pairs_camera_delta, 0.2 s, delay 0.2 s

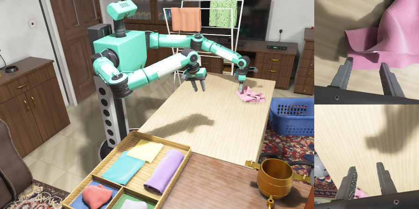R 233 -85 1347, 35 75 56, -85 0 53, 34. L 608 -114 1805, 6 86 50, -26 50 -82, 47. Base. Camera 1668, -7 -86 -51

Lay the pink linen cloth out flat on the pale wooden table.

R: position x=+0 y=+0 z=+0 rotation rx=+0.0 ry=+0.0 rz=-0.1 | L: position x=-4 y=+2 z=-6 rotation rx=-0.8 ry=-11.2 rz=-6.6 grip=+3 | base forward=+0 left=+0 turn_left=+0.0
